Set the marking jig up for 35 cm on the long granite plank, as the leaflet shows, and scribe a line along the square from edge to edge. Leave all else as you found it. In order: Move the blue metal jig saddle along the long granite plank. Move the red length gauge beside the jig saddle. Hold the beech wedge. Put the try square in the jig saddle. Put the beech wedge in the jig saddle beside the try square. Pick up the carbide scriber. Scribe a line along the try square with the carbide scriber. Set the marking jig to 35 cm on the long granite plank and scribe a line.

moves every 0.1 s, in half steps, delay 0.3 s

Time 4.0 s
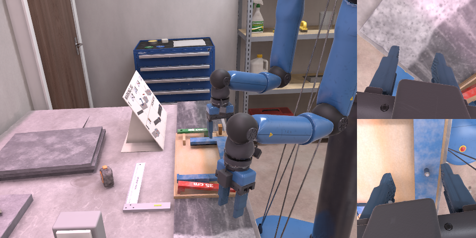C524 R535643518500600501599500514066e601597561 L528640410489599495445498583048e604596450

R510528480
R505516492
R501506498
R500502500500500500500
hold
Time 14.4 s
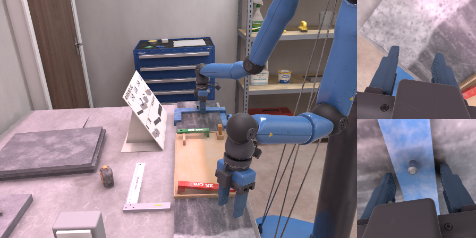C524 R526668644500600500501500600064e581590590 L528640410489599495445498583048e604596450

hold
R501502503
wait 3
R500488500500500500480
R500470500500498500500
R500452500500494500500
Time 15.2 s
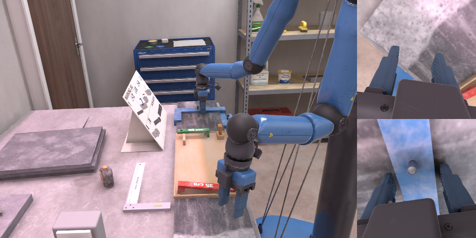C524 R526668645500600500501500600064e581589590 L528640410489599495445498583048e604596450

R502440497500490500500
R501434487500484500500
R497434475501478498500
R497450457503472499500
R499472440503468499500
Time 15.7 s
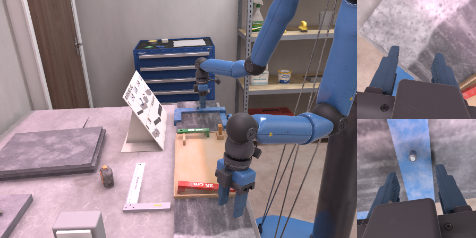C524 R526658645500600500497500600046e583590588 L528640410489599495445498583048e604596450

R499490428501464498500
R499498421500462500500
R499500416502462501500
R502500416503462499500
R501500417503460499500
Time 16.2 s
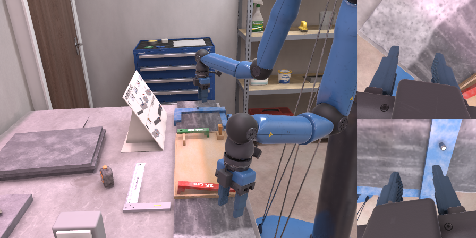C524 R526647631500600502470498595044e588594580 L528640410489599495445498583048e604596450

R497500417502460501500
R497502417500460500500
R499502416500460500500
R499500416502460501500
R498500415503462499500
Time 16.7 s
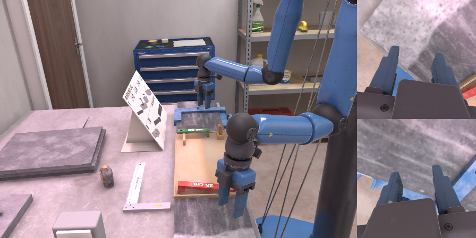C524 R525647608498600505436495577044e598596569 L528640410489599495445498583048e604596450

R499500416503462499500
R504500417502460501500
R501498417500460500500
R497498417500460500500
R497500417502460501500
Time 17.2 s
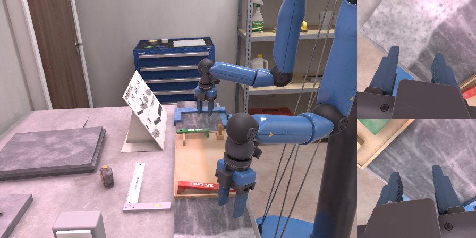C524 R525647584497600507412494547044e605597565 L528640410489599495445498583048e604596450

R498500418502460501500
R498500418500460500500
R498498418501460498500
R498498418503462499500
R498498418502462501500
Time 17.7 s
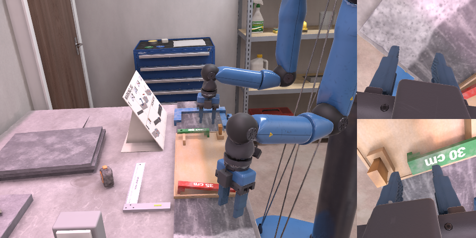C524 R525647561493599508401493510044e608597565 L528640410489599495445498583048e604596450

R498498418500460500500
R496498419500460500500
R496498421500460500500
R496498421503460499500
R496496421503460499500
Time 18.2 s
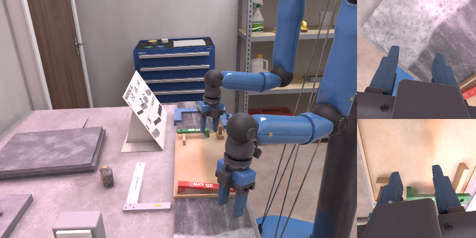C524 R525647537491599507404493471044e604597563 L528640410489599495445498583048e604596450

R498496422500460500500
R499500421500462500500
R501500422503462499500
R501498422503460499500
R499498421502460501500
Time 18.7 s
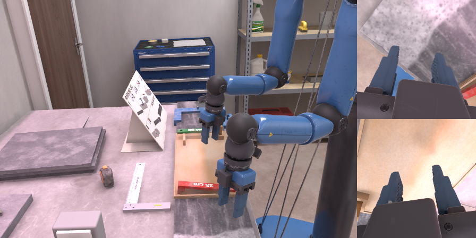C524 R524646515489599506423495437044e596596557 L528640410489599495445498583048e604596450

R499498421500460500500
R499500421501460498500
R499502421503460499500
R501502422502462501500
R500500426500462500500
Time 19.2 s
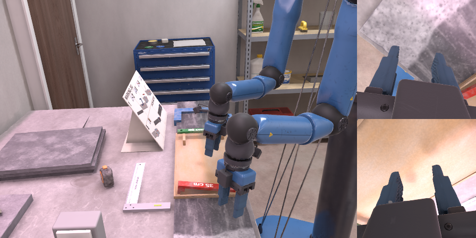C524 R524646493487599503452497412044e589593547 L528640410489599495445498583048e604596450

R498502430500464500500
R499518440502472501500
R500534452502478501500
R501538469500486500500
R500532486
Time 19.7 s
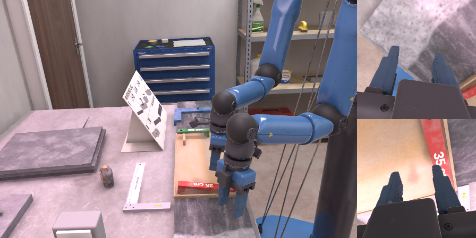C524 R523647471486599501488499401044e582588533 L528640410489599495445498583048e604596450

R499518494
hold
hold
R500512500
R498524499
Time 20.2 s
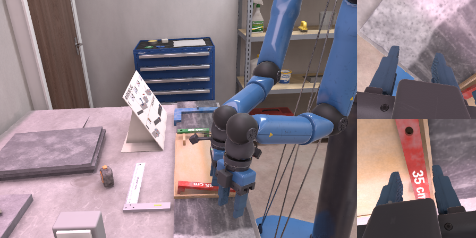C524 R523656463486599500499500400044e579584527 L528640410489599495445498583048e604596450

R497528501
R497526501
R500522500
R500516500
R500508500
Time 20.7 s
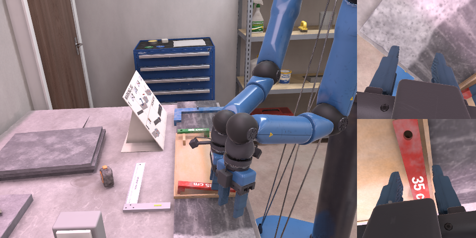C524 R523660463486599500499500400044e578583526 L528640410489599495445498583048e604596450

R500502500
hold
R500500500500500500460
R500500500500500500460
R500500500500500500460
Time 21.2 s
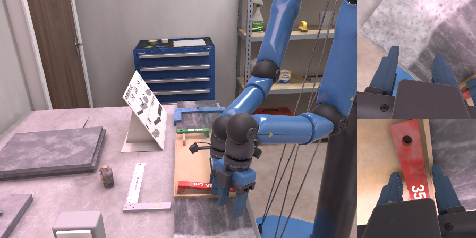C524 R523664463486599500499500400044e577582525 L528640410489599495445498583048e604596450

R500500500500500500463
hold
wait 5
R500484500500502500500
R499466502
R499448509500506500500
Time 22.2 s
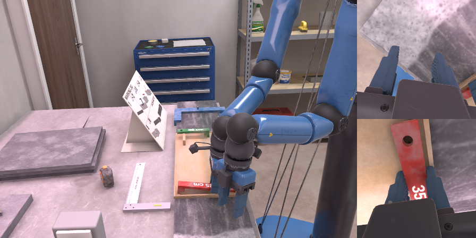C524 R523664463486599500499500400027e577582524 L528640410489599495445498583048e604596450

R500440522498510499500
R498448544498514499500
R500466567500518500500
R499484585500520500500
R498496599499522497500
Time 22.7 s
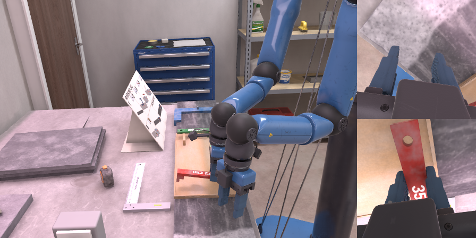C524 R522652467487599500492499400027e579585529 L528640410489599495445498583048e604596450

R498502603499522497500
R499502604498522499500
R498500606500524500500
R498500606500524500500
R499500604501522498500
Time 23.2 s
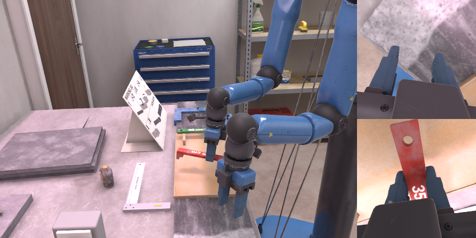C524 R522649492489599501472498404027e586592545 L528640410489599495445498583048e604596450

R498500606501522498500
R496500605498522499500
R498502606498524499500
R500502607500524500500
R500500607501522498500
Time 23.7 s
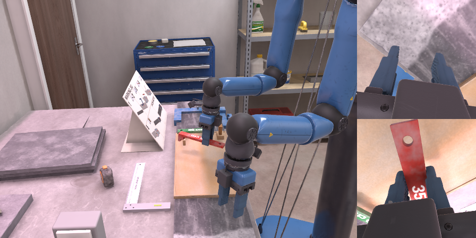C524 R522650522491600502452497413027e596596558 L528640410489599495445498583048e604596450

R499498604501522498500
R496498605500524500500
R496500605500524500500
R496498605501524498500
R496498605501524498500
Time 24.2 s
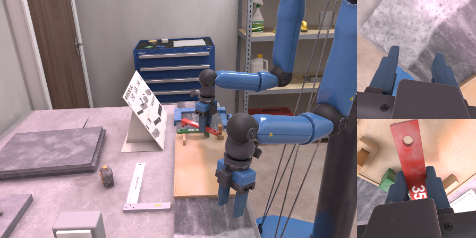C524 R521650552493600502433497426027e604597564 L528640410489599495445498583048e604596450

R496498605501524498500
R498498606501524498500
R497498608501524498500
R497500608500524500500
R498500606500524500500
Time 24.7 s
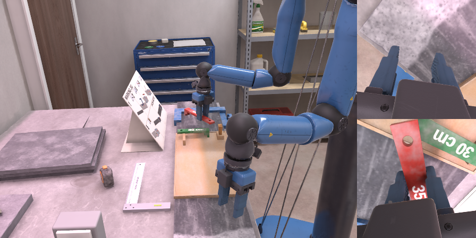C524 R521650581495600502417497444027e603597565 L528640410489599495445498583048e604596450

R494500605501524498500
R491498606501524498500
R494496605499524497500
R495496607499524497500
R495498607501526498500
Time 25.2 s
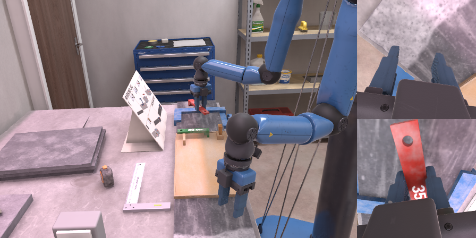C524 R520650611497600501407498464027e594596571 L528640410489599495445498583048e604596450

R495498607501526498500
R495498604500524500500
R495502599500522500500
R497516582501518498500
R499530561501512498500
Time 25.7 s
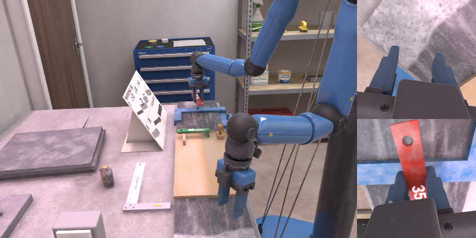C524 R519650640499600500401499488027e582591586 L528640410489599495445498583048e604596450

R498536537503506499500
R498530518
R498516506502500501500
R500504500
hold
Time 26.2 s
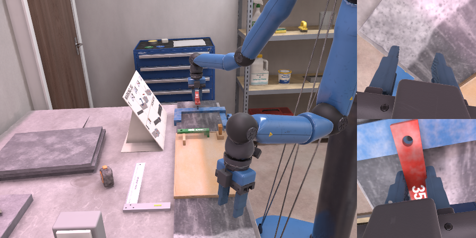C524 R519658657500600499400500501027e573582601 L528640410489599495445498583048e604596450

hold
hold
R498502499503500499500
R498506499
R500508500
R500508500502500501500
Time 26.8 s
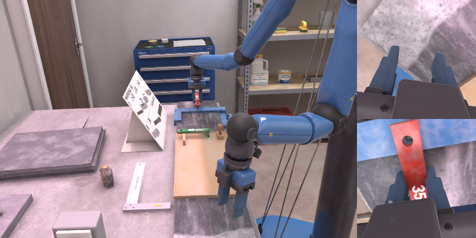C524 R519659658500600500400500501027e573582601 L528640410489599495445498583048e604596450

R500508500
R500510500
R502514501
R500510500
R500508500
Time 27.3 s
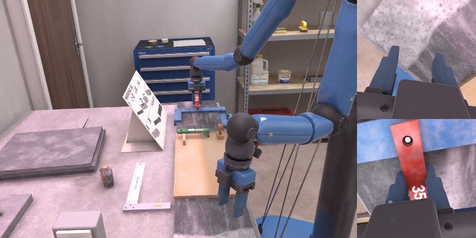C524 R519662658500600501400500500027e572582601 L528640410489599495445498583048e604596450

R501508498
R501506498
R499504497
R500502496
R501502491
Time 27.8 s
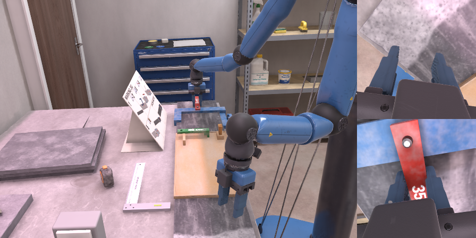C524 R519665658500600501400500501027e572581602 L528640410489599495445498583048e604596450

R501502487
R503502485
R501502487
hold
R503502492
